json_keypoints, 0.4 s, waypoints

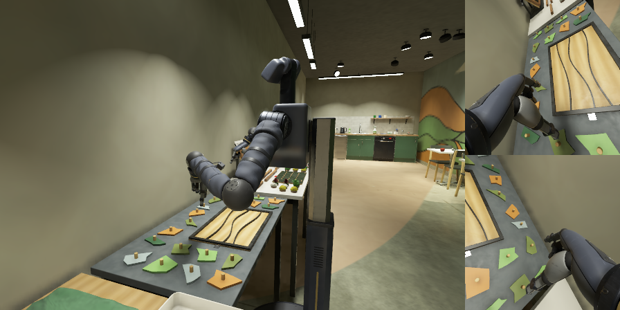R 424 -419 1080, -1 -1 -100, 83 55 -1, 72, tips 15 -12 123, 16 105 124, 6 44 74, -10 40 67, -22 39 60. L 381 200 1005, 0 0 -100, -34 94 0, 72, tips 15 12 123, 16 -105 124, 6 -44 75, -10 -40 66, -22 -39 60. Base. Camera -122 1165 1354, 35 -93 -14, -94 -35 0
{"right": {"points": [424.8, -418.4, 1200.0, 385.6, -444.7, 1080.5, 462.2, -393.8, 1079.6], "thumb": [15.1, -12.3, 123.0], "index": [15.6, 105.5, 123.8], "middle": [5.9, 44.0, 74.0], "ring": [-10.2, 39.8, 66.5], "little": [-21.6, 38.9, 60.2]}, "left": {"points": [380.7, 199.8, 1125.2, 365.3, 242.8, 1005.1, 396.7, 156.2, 1005.4], "thumb": [15.2, 12.3, 123.0], "index": [15.6, -105.5, 123.8], "middle": [6.1, -44.0, 74.8], "ring": [-10.0, -39.8, 66.2], "little": [-21.6, -38.8, 59.7]}, "base": [0.0, 0.0, 0.000]}

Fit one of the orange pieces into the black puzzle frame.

{"right": {"points": [379.3, -440.3, 1124.9, 344.4, -470.0, 1004.9, 414.4, -410.6, 1004.9], "thumb": [14.9, -12.0, 123.1], "index": [15.8, 105.6, 124.2], "middle": [6.0, 44.0, 73.8], "ring": [-10.4, 40.0, 67.0], "little": [-21.4, 38.9, 60.0]}, "left": {"points": [379.2, 201.7, 1124.6, 363.7, 244.6, 1004.5, 395.1, 158.1, 1004.8], "thumb": [15.1, 12.0, 123.1], "index": [15.7, -105.7, 124.2], "middle": [6.6, -43.3, 75.0], "ring": [-10.0, -39.9, 66.1], "little": [-21.0, -38.8, 60.2]}}
